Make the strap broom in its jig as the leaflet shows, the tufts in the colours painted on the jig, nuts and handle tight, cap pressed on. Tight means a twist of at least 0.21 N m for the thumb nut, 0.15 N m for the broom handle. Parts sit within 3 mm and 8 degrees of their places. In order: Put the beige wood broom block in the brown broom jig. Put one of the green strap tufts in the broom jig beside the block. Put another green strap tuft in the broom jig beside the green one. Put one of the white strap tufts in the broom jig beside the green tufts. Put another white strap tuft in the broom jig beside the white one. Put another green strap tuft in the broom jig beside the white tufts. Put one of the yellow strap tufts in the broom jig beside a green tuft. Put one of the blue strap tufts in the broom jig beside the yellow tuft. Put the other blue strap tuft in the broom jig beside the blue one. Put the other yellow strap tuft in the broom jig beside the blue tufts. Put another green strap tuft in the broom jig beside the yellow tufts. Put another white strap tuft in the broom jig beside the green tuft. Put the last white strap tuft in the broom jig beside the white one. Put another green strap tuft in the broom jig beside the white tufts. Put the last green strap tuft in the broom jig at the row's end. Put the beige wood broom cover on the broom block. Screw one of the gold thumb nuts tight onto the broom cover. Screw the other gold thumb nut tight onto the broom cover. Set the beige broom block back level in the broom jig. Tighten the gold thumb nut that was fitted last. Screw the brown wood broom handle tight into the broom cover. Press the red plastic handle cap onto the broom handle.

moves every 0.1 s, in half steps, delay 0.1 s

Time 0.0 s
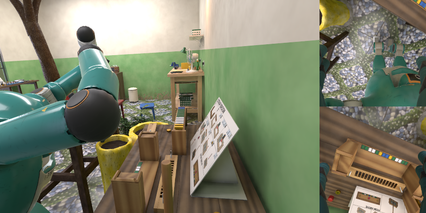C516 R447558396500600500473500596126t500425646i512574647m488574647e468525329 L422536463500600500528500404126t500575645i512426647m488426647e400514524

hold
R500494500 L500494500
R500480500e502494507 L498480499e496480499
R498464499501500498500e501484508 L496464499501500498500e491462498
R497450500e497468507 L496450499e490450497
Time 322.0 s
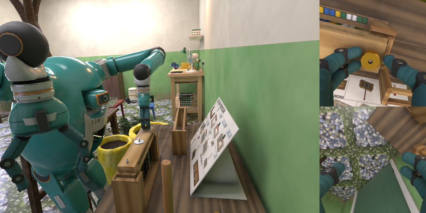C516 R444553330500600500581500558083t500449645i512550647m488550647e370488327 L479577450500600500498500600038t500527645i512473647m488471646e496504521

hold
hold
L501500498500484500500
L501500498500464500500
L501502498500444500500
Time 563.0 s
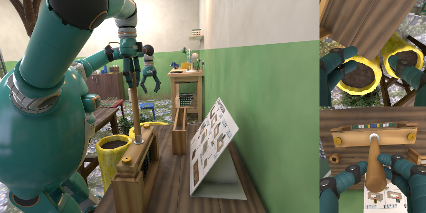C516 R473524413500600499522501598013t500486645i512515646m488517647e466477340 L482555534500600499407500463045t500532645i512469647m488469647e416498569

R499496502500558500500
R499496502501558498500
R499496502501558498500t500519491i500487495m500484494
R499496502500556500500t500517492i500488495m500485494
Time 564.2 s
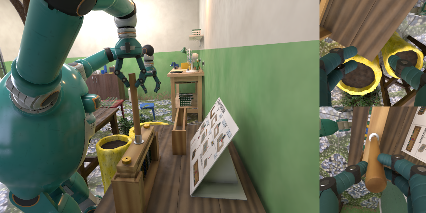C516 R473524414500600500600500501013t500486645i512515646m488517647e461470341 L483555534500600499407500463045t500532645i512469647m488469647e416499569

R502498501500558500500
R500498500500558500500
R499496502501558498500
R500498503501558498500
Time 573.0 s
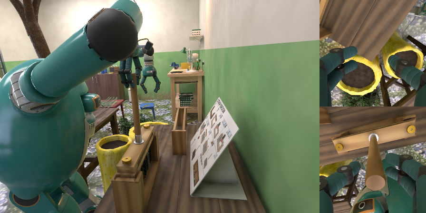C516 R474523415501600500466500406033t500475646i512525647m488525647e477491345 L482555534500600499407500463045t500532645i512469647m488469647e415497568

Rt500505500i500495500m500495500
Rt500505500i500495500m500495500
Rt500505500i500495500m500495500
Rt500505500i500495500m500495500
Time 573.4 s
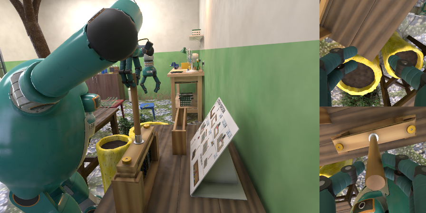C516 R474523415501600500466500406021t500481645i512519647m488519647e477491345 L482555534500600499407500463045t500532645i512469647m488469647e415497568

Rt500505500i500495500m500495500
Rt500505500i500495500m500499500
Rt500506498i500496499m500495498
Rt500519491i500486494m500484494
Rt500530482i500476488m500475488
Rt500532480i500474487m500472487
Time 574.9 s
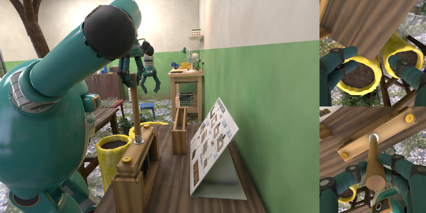C516 R475524414500600499433500426012t500486645i512515646m488516646e476489344 L482555534500600499407500463045t500532645i512469647m488469647e415497568

R501498498501558498500
R501500498500560500500
R501498498500560500500
R501498498500558500500e489484494
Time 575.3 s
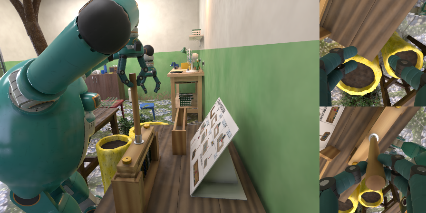C516 R475524414500600499410500457012t500486645i512515646m488516646e474487343 L482555535500600499407500463045t500532645i512469647m488469647e416498568

R501498498501558498500
R500498497500558497500
R498498499500558500500
R498498499500558500500
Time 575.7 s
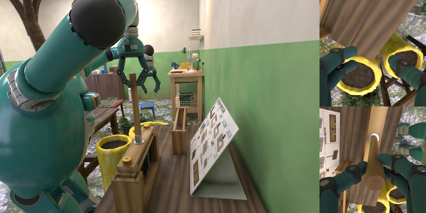C516 R475524414500600499400500504012t500486645i512515646m488516646e472484342 L482555534500600499407500463045t500532645i512469647m488469647e415498568

R501498498500560500500e488486496
R501498498500560500500
R500498497498558499500
R500498497500558497500
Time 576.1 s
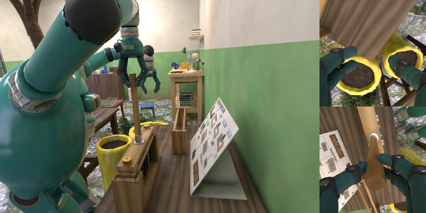C516 R475524414500600499409500541012t500486645i512515646m488516646e471483341 L482556535500600499407500463045t500532645i512469647m488469647e416499569

R500498497501558498500
R498498499500560500500
R498498499500560500500e488484498
R498498499500558500500
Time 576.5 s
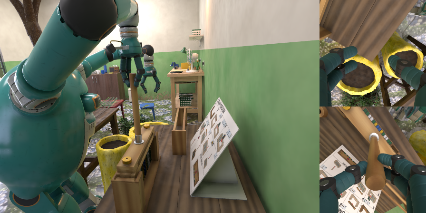C516 R475524413500600500439500579012t500486645i512515646m488516646e468480341 L482555534500600499407500463045t500532645i512469647m488469647e416498569

R498498499498558499500
R498498499498558499500
R498498499500558500500
R498498499500558500500
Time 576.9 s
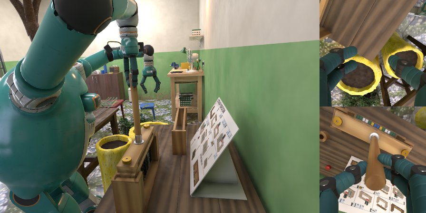C516 R474524413500600500478500598012t500486645i512515646m488516646e467478340 L482555535500600499407500463045t500532645i512469647m488469647e416498569

R498500499500558500500e490486500
R498500499500558500500
R498500499500548500500
R500500500500534500500
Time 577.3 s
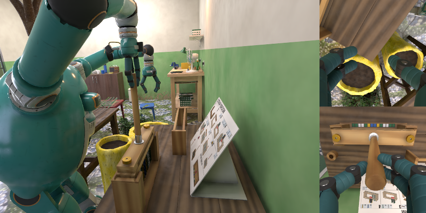C516 R474524413500600500518500598012t500486645i512515646m488516646e465476340 L482555534500600499407500463045t500532645i512469647m488469647e416498568

R500500500498518499500
hold
R501500498499502502500
hold
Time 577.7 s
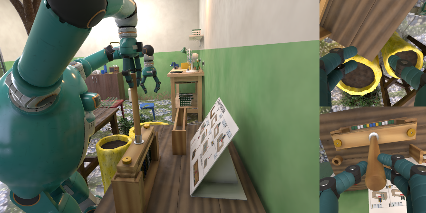C516 R474524413500600500525500597012t500486645i512515646m488516646e465476340 L482555534500600499407500463045t500532645i512469647m488469647e416498568

hold
R500498500500510500500
R500498500500518500500
R500498500498526499500
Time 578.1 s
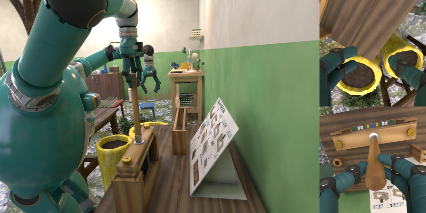C516 R474524413499600500530500595012t500486645i512515646m488516646e465476340 L482555534500600499407500463045t500532645i512469647m488469647e416498568

R500498500498534499500
R498500499500536500500
R498500499500536500500t500531481i500475488m500471486
R498500499500538500500e492490501
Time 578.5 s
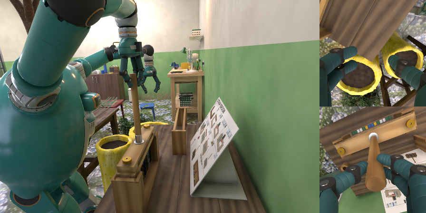C516 R474524413500600500552500585012t500486644i512514646m488517647e464475340 L482555535500600499407500463045t500532645i512469647m488469647e415498568

R498500499500538500500
R498500499499530502500i500478489m500469484
R500500497499522502500
hold
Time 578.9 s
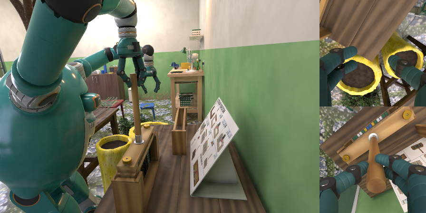C516 R474524414500600500567500574011t500487644i512511645m488518647e463474340 L482555535500600499407500463045t500532645i512469647m488469647e416498569

R500500497500506500500
Rt500530482i500481490m500466483
hold
Rt500523488i500486493m500474489
Rt500508497i500495498m500490497
Rt500499500i500501500m500501500
Rt500498500i500502500m500502500
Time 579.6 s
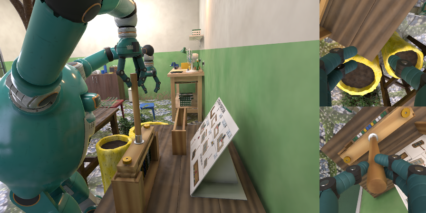C516 R474524414500600500570500571012t500486644i512511645m488520647e463474340 L482555535500600499407500463045t500532645i512469647m488469647e416498568

Rt500497500i500503500m500502500
Rt500496500i500503500m500503500
Rt500487501i500516500m500510499
Rt500483501i500523500m500515499
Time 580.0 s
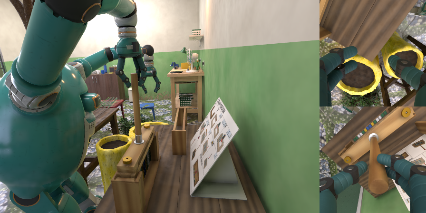C516 R474524413500600500571500571023t500481645i512517646m488526647e463474340 L482555534500600499407500463045t500532645i512469647m488469647e416498568

Ri500524500m500512499
Ri500511500m500504499
R500500500t500496500i500501501m500498500
Ri500496501
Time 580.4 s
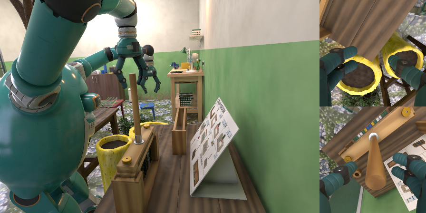C516 R474524413500600500571500571052t500467645i512536646m488535646e463474340 L482555534500600499407500463045t500532645i512469647m488469647e416498568

hold
hold
hold
R500500500500510500500
R500500500500524500500
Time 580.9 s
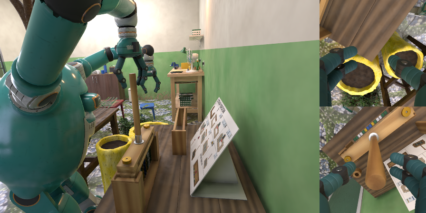C516 R474524413500600500571500570050t500466645i512533647m488533647e463474340 L482555534500600499407500463045t500532645i512469647m488469647e416498568

R500500500500538500500
R500498500500546500500
R499498502500552500500e490488502
R499500502500552500500
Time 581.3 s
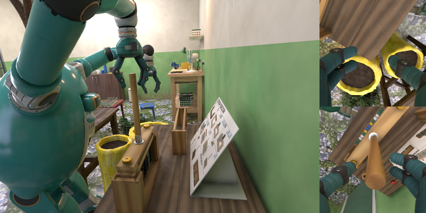C516 R474524413500600500586500551050t500466645i512533647m488533647e463473340 L482555534500600499407500463045t500532645i512469647m488469647e416498568

R499500502500552500500
R499498502500552500500
R499500502500542500500
R499500502500530500500
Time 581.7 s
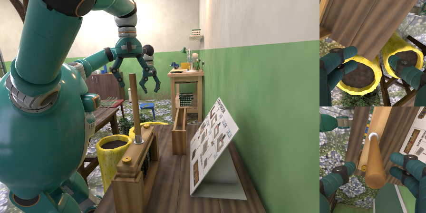C516 R473524414499600500599501510050t500466645i512533647m488533647e461471340 L482555534500600499407500463045t500532645i512469647m488469647e416498569

R500500500500516500500
hold
hold
hold
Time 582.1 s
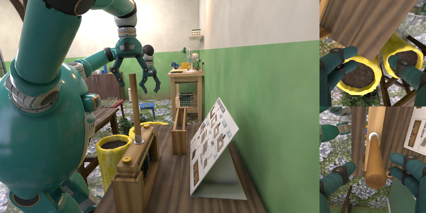C516 R473524414500600500600500500050t500466645i512533647m488533647e461471340 L482555534500600499407500463045t500532645i512469647m488469647e416498569

Rt500505500i500495500m500495500
hold
Ri500495500m500495500
Rt500505500i500494500m500495500
Rt500505500i500494500m500495500
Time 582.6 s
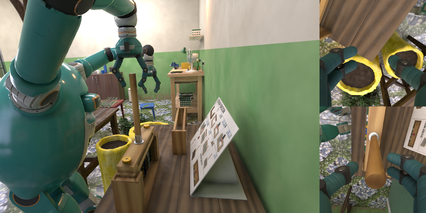C516 R473524414500600500600500500039t500471645i512527647m488528647e461471340 L482555534500600499407500463045t500532645i512469647m488469647e416498569

Rt500505500i500494500m500495500
Rt500505500i500494500m500495500
Rt500505500i500494500m500495500
Rt500505500i500494500m500495500
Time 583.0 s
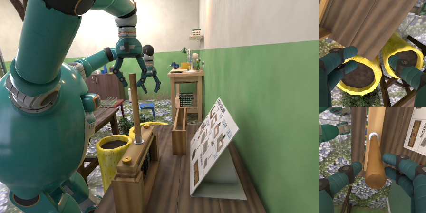C516 R473524414500600500600500500028t500476645i512521647m488523647e461471340 L482555534500600499407500463045t500532645i512469647m488469647e416498569

Rt500505500i500494500m500495500
Rt500505500i500499500m500495500
Rt500504500m500495500
Rt500505500m500495500
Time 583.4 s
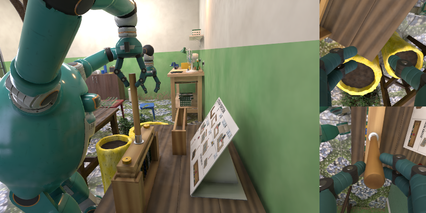C516 R473524414500600500600500500018t500483645i512519647m488517647e461471340 L482555534500600499407500463045t500532645i512469647m488469647e416498569

Rt500501500i500497499m500499500
Rt500512495i500487496m500490496
Rt500524487i500477490m500480490
Rt500532480i500471486m500473486
hold
Rt500531481i500472487m500475488
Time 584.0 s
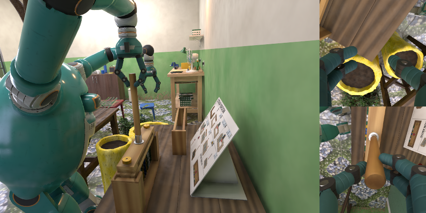C516 R473524414500600500600500500012t500486644i512517646m488514646e461471340 L482555534500600499407500463045t500532645i512469647m488469647e416498569

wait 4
R499496502
hold
hold
R500496500500504500500
R499496502500508500500
R500496503500512500500
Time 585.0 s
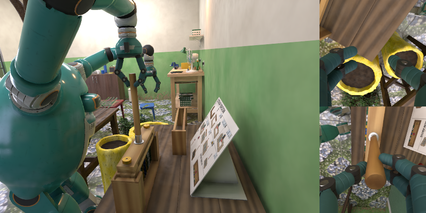C516 R473524414500600500600500498012t500486644i512517646m488514646e461471340 L483555534500600499407500463045t500532645i512469647m488469647e416498569

R502496501500516500500
R500496500500518500500e492492501
R500496500500518500500 Le501494498
R500496500500516500500
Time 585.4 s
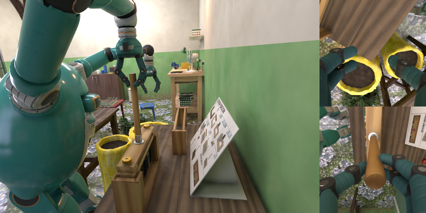C516 R473524414500600500599500488012t500486644i512517646m488513646e460470340 L483555534500600499407500463045t500532645i512469647m488469647e416498569

R500496500500512500500
hold
hold
hold
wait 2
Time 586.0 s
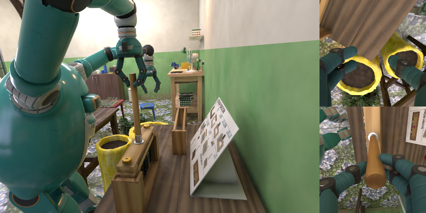C516 R474524414500600500599500483012t500486644i512517647m488513646e460469340 L483555534500600499407500463045t500532645i512469647m488469647e415498568

hold
R500494500
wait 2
Rt500517492i500485494m500488495
Rt500499500i500499500m500499500
Rt500499500i500501500m500501500
Rt500498500i500503500m500503500
Rt500498499i500503499m500504499
Rt500493500i500507500m500509500
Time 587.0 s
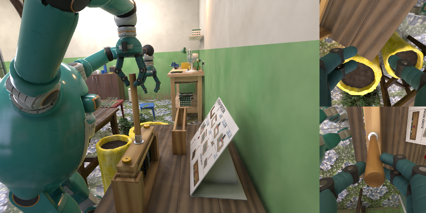C516 R473523414500600500598500482017t500483645i512519647m488515646e459469340 L482555534500600499407500463045t500532645i512469647m488469647e415498568

Rt500481500i500515500m500519500
Rt500484501i500513500m500516501
hold
hold
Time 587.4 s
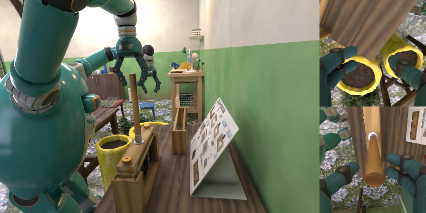C516 R473523414500600500598500481048t500467645i512532647m488532646e459469340 L482555534500600499407500463045t500532645i512469647m488469647e416498568

Rt500499500
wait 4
R500502500
R500504500
hold
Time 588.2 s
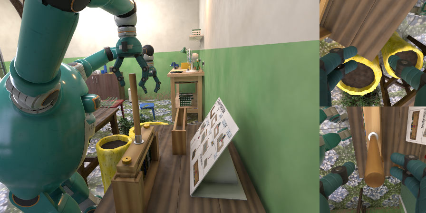C516 R473524414500600500598500481052t500465645i512534647m488534647e460469340 L482555534500600499407500463045t500532645i512469647m488469647e416498568

hold
hold
R500490500e492484501 Le498488496
R500480500
R499468502
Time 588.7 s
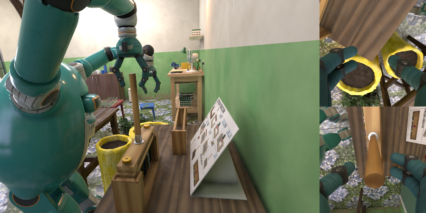C516 R473522414500600500598500481052t500465645i512534647m488534647e458467340 L483555534501600499407500463045t500532645i512469647m488469647e415496568

R500470500
R502458501
R500458500
R501458496
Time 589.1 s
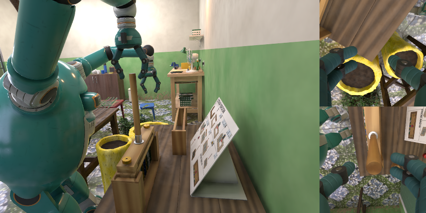C516 R474514414500600500598500481052t500465645i512534647m488534647e457465341 L483555534500600499407500463045t500532645i512469647m488469647e415496568

R509460489500498500500
R525472469500488500500
R540484447500478500500e491516470
R548492431500472500500
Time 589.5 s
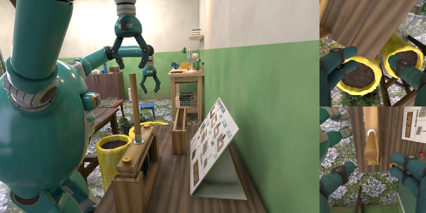C516 R477507409500600500599500487052t500465645i512534647m488534647e456467338 L482555535500600499407500463045t500532645i512469647m488469647e415496568

R549494426498470499500
R550502428498470499500
R552506432498472499500
R545514447497474500500
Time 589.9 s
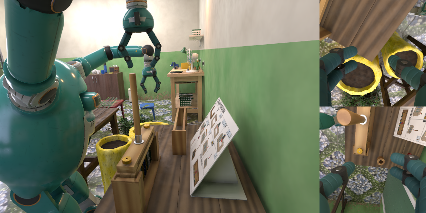C516 R487507394500600500600500509052t500465645i512534647m488534647e454473330 L482555534500600499407500463045t500532645i512469647m488469647e415496568

R537522460497474500500
R531528471500472500500
R527536476500468500500
R530544475500464500500
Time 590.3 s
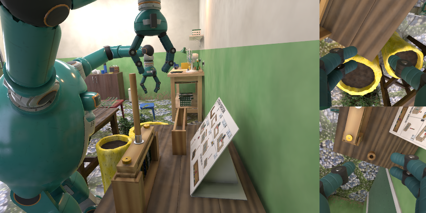C516 R495512385500600500596500529052t500465645i512534647m488534647e455478327 L482555534500600499407500463045t500532645i512469647m488469647e415496568

R534552476498464499500e499516489
R536556475500464497500
R534556476501464498500
R533554475500464500500
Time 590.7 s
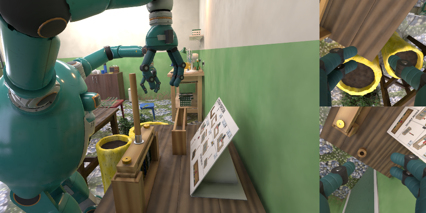C516 R502523380500600500584500554052t500465645i512534647m488534647e455482324 L482555535500600499407500463045t500532645i512469647m488469647e415496568

R534554474500464500500
R535554472500466500500
R534556471500466500500
R531556471500464500500
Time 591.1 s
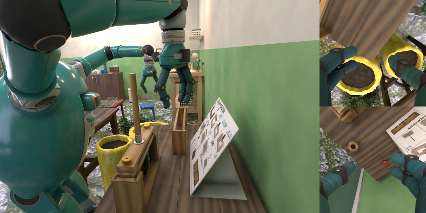C516 R510535374500600500568500574052t500465645i512534647m488534647e456487323 L482555534500600499407500463045t500532645i512469647m488469647e415496568

R531556471500464500500
R533556472498464499500
R531554474500464497500e506510499
R530554475501464498500
